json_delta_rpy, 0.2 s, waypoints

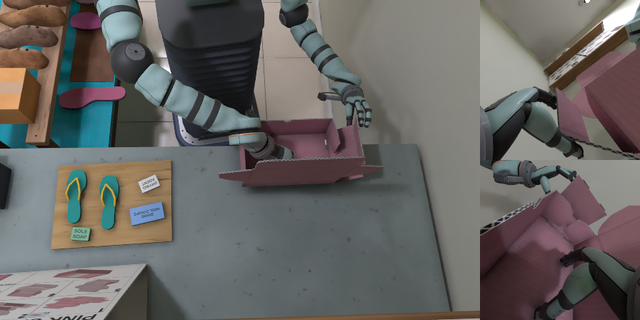R 551 105 13, 5 0 -100, 40 92 2, 81, tips 13 -9 102, 18 89 104, 3 90 105. L 508 320 75, 96 -27 -9, -12 -9 -99, 75, tips 11 5 104, 18 -83 105, 3 -83 105. Base. Camera 857 -96 981, -33 10 -94, 19 98 4

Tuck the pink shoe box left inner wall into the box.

{"right": {"position": {"x": -2.4, "y": -1.3, "z": -12.7}, "rotation": {"roll": -1.1, "pitch": 0.9, "yaw": 0.1}, "grip": 0.88, "thumb": {"thumb_x": 3.8, "thumb_y": 2.3, "thumb_z": 0.4}, "index": {"index_x": 0.0, "index_y": 0.1, "index_z": 0.0}, "middle": {"middle_x": 2.1, "middle_y": -9.2, "middle_z": 2.1}}, "left": {"position": {"x": -1.4, "y": -18.6, "z": 8.9}, "rotation": {"roll": 11.2, "pitch": -1.4, "yaw": -8.7}, "grip": 0.92, "thumb": {"thumb_x": 3.1, "thumb_y": -1.1, "thumb_z": 0.0}, "middle": {"middle_x": 0.0, "middle_y": -0.2, "middle_z": 0.0}}}
